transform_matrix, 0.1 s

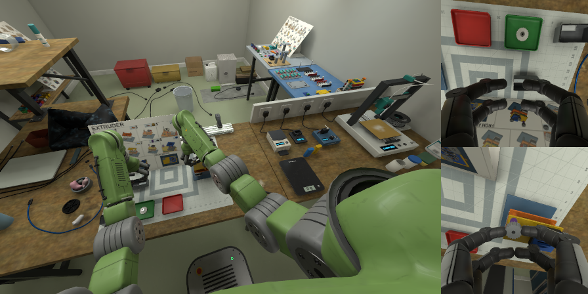R 567 -26 107, -19 -4 -98, 22 -98 0, 19, tips 18 -18 131, 18 17 131, -18 7 127, -18 -8 127. L 538 250 137, 0 0 -100, 2 100 0, 22, tips 18 19 131, 18 -19 130, -18 -19 130, -18 18 130. Base. Camera 108 -21 776, 60 -19 -78, -29 -96 0
right matrix: 0.958 0.220 -0.185 0.567 0.216 -0.976 -0.039 -0.026 -0.189 -0.003 -0.982 0.107; gripper: 0.019; thumb: 0.018 -0.018 0.131; index: 0.018 0.017 0.131; middle: -0.018 0.007 0.127; ring: -0.018 -0.008 0.127
left matrix: -1.000 0.015 0.000 0.538 0.015 1.000 0.000 0.250 0.000 0.000 -1.000 0.137; gripper: 0.022; thumb: 0.018 0.019 0.131; index: 0.018 -0.019 0.130; middle: -0.018 -0.019 0.130; ring: -0.018 0.018 0.130
base: 0.000 0.000 0.000

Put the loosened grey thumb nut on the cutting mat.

right matrix: 0.852 0.496 -0.167 0.569 0.487 -0.869 -0.092 -0.031 -0.191 -0.003 -0.982 0.109; gripper: 0.004; thumb: 0.018 -0.013 0.129; index: 0.018 0.009 0.127; middle: -0.018 0.008 0.128; ring: -0.018 -0.009 0.128
left matrix: -1.000 0.015 0.000 0.538 0.015 1.000 0.001 0.249 0.000 0.001 -1.000 0.137; thumb: 0.018 0.019 0.130; ring: -0.018 0.019 0.130
